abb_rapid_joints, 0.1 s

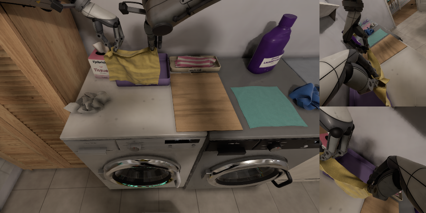R joints 120 37 -110 103 77 -55 97, 693 28 252, 1 0 -100, 100 2 1, 0, tips 18 46 132, 25 60 134, 6 59 134, -11 56 132. L joints 108 57 -124 70 -10 61 93, 695 181 249, 0 -2 -100, -5 100 -2, 0, tips 18 -44 133, 24 -59 135, 6 -58 134, -11 -55 132. Torso joints 703. Base. Head 0 49. Camera 135 1 548, 66 0 -76, 0 -100 0
T_ROB_R: MoveAbsJ [120.3,36.8,-110.1,102.8,76.9,-55.4,96.8], vmax, fine, tool0;
T_ROB_R: g_MoveTo 0.0;
T_ROB_R: Set_thumb [18.1,46.5,131.7];
T_ROB_R: Set_index [24.9,59.7,134.4];
T_ROB_R: Set_middle [6.3,58.7,133.9];
T_ROB_R: Set_ring [-11.1,56.3,131.5];
T_ROB_L: MoveAbsJ [108.4,56.6,-123.5,69.6,-10.5,60.8,92.9], vmax, fine, tool0;
T_ROB_L: g_MoveTo 0.0;
T_ROB_L: Set_thumb [17.7,-44.3,132.6];
T_ROB_L: Set_index [24.5,-59.5,135.1];
T_ROB_L: Set_middle [6.0,-58.4,134.4];
T_ROB_L: Set_ring [-11.0,-54.5,131.8];
Set_torso [702.8];
Set_base [0.0,0.0,0.0];
Set_head [0.0,48.8];

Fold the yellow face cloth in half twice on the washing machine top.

T_ROB_R: MoveAbsJ [120.3,36.8,-110.1,102.9,76.7,-55.4,97.0], vmax, fine, tool0;
T_ROB_R: Set_thumb [19.1,58.3,126.8];
T_ROB_R: Set_index [23.3,51.2,131.2];
T_ROB_R: Set_middle [6.1,57.0,133.0];
T_ROB_R: Set_ring [-11.1,56.2,131.5];
T_ROB_L: MoveAbsJ [108.4,56.7,-123.6,69.7,-10.5,60.7,92.9], vmax, fine, tool0;
T_ROB_L: Set_thumb [18.7,-58.7,126.6];
T_ROB_L: Set_index [22.7,-48.7,131.0];
T_ROB_L: Set_middle [5.8,-55.1,133.1];
T_ROB_L: Set_ring [-11.0,-55.4,131.8];
Set_base [0.1,-0.1,0.0];
